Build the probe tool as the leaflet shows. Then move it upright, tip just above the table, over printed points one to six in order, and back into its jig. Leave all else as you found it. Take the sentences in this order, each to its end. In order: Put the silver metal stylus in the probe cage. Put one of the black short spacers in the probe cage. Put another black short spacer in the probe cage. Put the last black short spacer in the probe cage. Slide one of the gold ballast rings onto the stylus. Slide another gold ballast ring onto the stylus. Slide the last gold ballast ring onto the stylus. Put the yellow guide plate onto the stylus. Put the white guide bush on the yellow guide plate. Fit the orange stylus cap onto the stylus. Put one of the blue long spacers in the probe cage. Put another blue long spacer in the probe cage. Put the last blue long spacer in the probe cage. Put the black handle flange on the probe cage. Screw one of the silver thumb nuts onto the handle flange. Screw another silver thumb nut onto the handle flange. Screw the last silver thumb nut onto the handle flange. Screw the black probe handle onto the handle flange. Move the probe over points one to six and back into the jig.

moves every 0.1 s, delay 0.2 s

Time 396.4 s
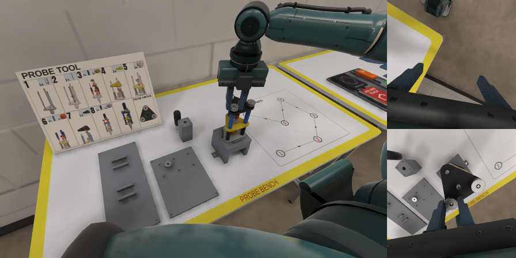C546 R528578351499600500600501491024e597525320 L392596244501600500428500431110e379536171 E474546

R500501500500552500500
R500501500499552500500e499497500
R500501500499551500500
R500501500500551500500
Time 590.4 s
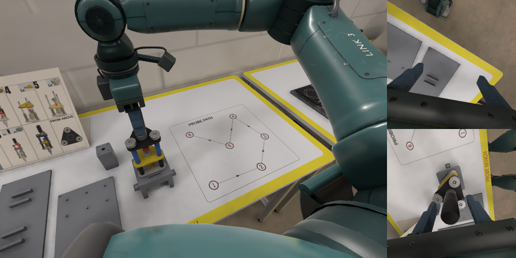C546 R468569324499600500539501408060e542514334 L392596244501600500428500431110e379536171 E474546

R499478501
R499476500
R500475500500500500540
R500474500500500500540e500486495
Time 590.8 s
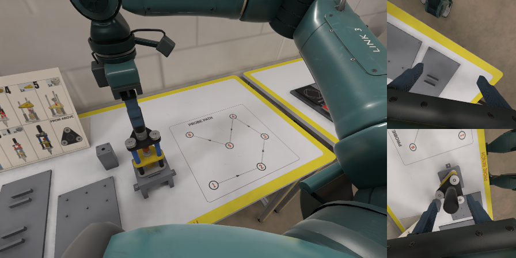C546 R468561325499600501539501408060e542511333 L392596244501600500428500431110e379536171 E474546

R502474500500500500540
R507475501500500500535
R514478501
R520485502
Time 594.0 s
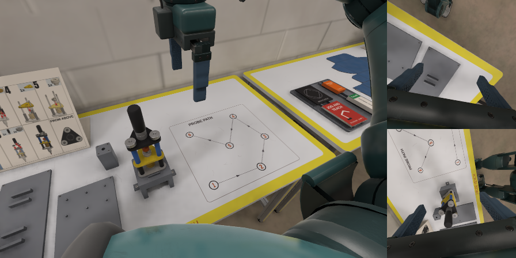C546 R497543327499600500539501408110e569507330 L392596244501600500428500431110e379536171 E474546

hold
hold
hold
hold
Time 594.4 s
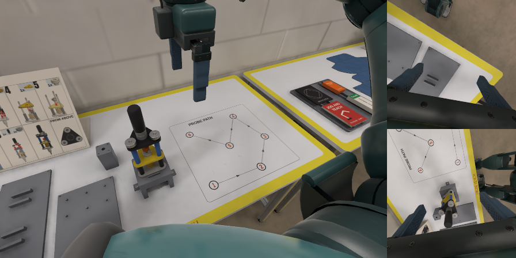C546 R497543327499600500539501408110e569507330 L392596244501600500428500431110e379536171 E474546

done
